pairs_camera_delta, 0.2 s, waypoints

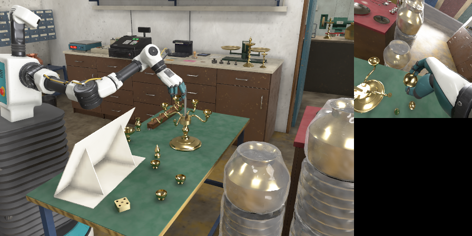R 1 -98 1370, 14 82 55, 78 25 -57, 38, tips 15 19 124, 23 72 125, 6 71 125, -10 43 56, -22 42 51. Base. Camera 740, -1 -93 -37

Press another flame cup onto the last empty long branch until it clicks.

position x=+0 y=-1 z=-1 rotation rx=+0.0 ry=+0.0 rz=-0.2 grip=-15 thumb thumb_x=+2 thumb_y=+20 thumb_z=-4 index index_x=-1 index_y=-10 index_z=-2 middle middle_x=+0 middle_y=-10 middle_z=-3 ring ring_x=+0 ring_y=+0 ring_z=+0 little little_x=+1 little_y=+0 little_z=+0 | base forward=+0 left=+0 turn_left=+0.0
